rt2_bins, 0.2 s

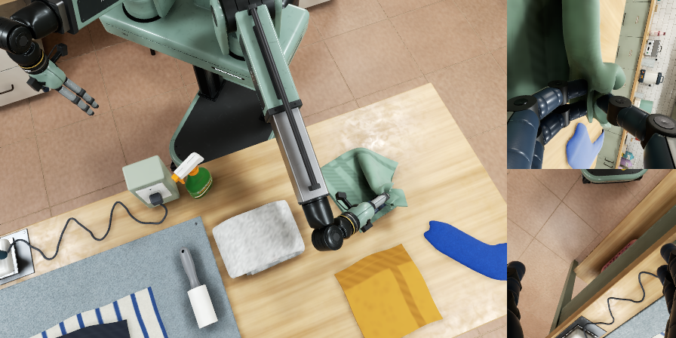R 440 -170 1136, 0 0 -100, 0 100 0, 126, tips 0 -75 146, 12 74 147, -12 74 147. L 300 701 953, -78 46 -42, -36 22 91, 4, tips 0 12 144, 12 -10 145, -12 -9 144. Camera 700 507 2008, -30 -16 -94, -41 91 -2

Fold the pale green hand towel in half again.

0 128 128 128 128 128 128 0 128 128 128 128 128 128 128 128 128 133 123 121 129 130 128 255 128 127 128 128 128 128 128 128 128
